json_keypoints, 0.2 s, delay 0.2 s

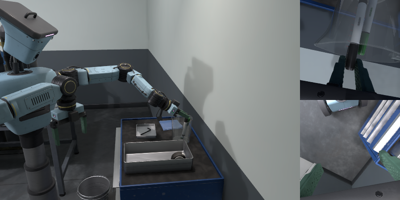R 356 11 238, 0 0 -100, 0 100 0, 110. L 529 614 163, 56 64 -53, -75 66 1, 19. Camera 1094 -413 681, -59 73 -35, 78 62 0
{"right": {"points": [356.4, 11.2, 358.4, 356.3, -53.7, 238.3, 356.3, 76.3, 238.4]}, "left": {"points": [462.2, 537.4, 227.0, 514.3, 626.7, 162.9, 543.7, 600.8, 162.7]}}

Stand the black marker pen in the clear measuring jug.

{"right": {"points": [356.4, 11.0, 358.4, 356.3, -53.9, 238.4, 356.3, 76.1, 238.5]}, "left": {"points": [461.7, 537.9, 196.5, 521.0, 620.9, 132.4, 536.0, 607.6, 132.3]}}
